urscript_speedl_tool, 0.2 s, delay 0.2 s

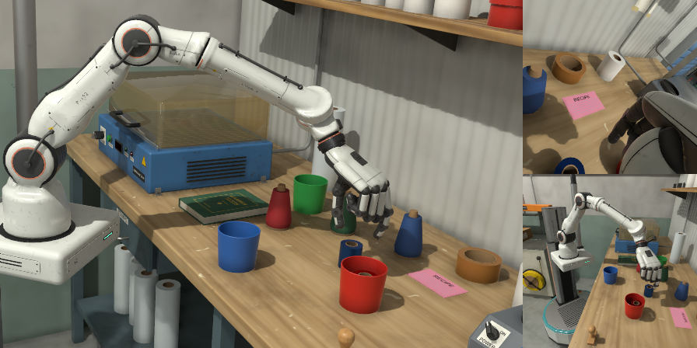R 271 593 1463, 0 100 -1, 87 0 -49, 45, tips 21 20 176, 21 113 178, 9 61 105, -14 57 94, -30 55 85. Camera 715, 2 31 95, 100 -8 0

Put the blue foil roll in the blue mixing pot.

speedl(in_tool([0.037, -0.024, 0.009, 0.02, 0.00, -0.03]), a=5)
rq_move(171)
set_thumb([0.000, 0.000, 0.000])
set_index([0.000, 0.000, 0.000])
set_middle([0.000, 0.000, 0.000])
set_ring([0.000, 0.000, 0.000])
set_little([0.000, 0.000, 0.000])
